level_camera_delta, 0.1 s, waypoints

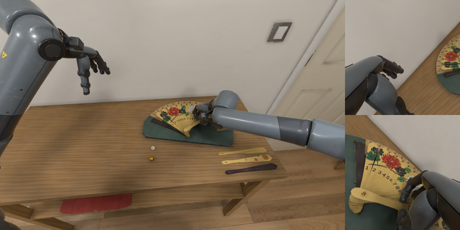R 133 549 496, -4 100 -5, -36 3 93, 2, tips 17 32 107, 25 58 109, 6 44 67, -13 41 59. L -249 268 426, 0 100 0, -14 0 -99, 96, tips 17 13 122, 29 -106 123, 6 -107 125, -18 -107 121. Base. Head 8 45. Camera 613, 0 71 70, 100 0 0

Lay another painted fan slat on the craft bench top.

R500498500499500501498t501503499i500498499m500500500r500500501 L500499500 B500500500
